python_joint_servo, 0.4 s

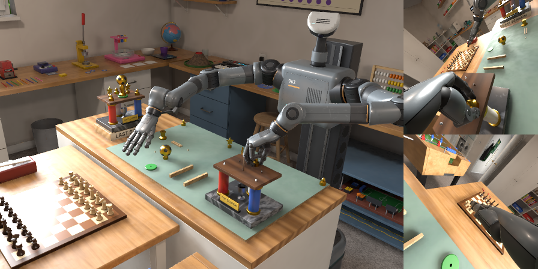R joints 60 61 -55 76 74 -53 13, 735 -319 121, 0 0 -100, 97 25 0, 29, tips 59 103 74, 33 143 96, 6 153 101, -22 144 97. L joints 75 76 -74 123 75 -47 30, 563 103 173, 2 -2 -100, -75 66 -3, 16, tips 19 -28 123, 25 -62 125, 6 -60 124, -13 -40 61. Torso joints 563. Base. Camera 1521 832 799, -63 -66 -40, -73 68 2
right.servo_j([1.040, 1.063, -0.957, 1.328, 1.286, -0.929, 0.226])
right.gripper.move(0.029)
right.move_thumb(0.059, 0.103, 0.074)
right.move_index(0.033, 0.143, 0.096)
right.move_middle(0.006, 0.153, 0.101)
right.move_ring(-0.022, 0.144, 0.097)
left.servo_j([1.304, 1.327, -1.285, 2.155, 1.303, -0.813, 0.526])
left.gripper.move(0.016)
left.move_thumb(0.019, -0.028, 0.123)
left.move_index(0.025, -0.062, 0.125)
left.move_middle(0.006, -0.060, 0.124)
left.move_ring(-0.013, -0.040, 0.061)
torso.move(0.563)
base.move(0.000, 0.000, 0.000)

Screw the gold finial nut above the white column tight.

right.gripper.move(0.028)
right.move_thumb(0.058, 0.103, 0.074)
right.move_index(0.033, 0.143, 0.097)
left.servo_j([1.310, 1.322, -1.263, 2.102, 1.510, -0.781, 0.219])
left.gripper.move(0.001)
left.move_thumb(0.020, -0.064, 0.107)
left.move_index(0.023, -0.039, 0.115)
left.move_middle(0.006, -0.045, 0.116)
left.move_ring(-0.013, -0.041, 0.058)
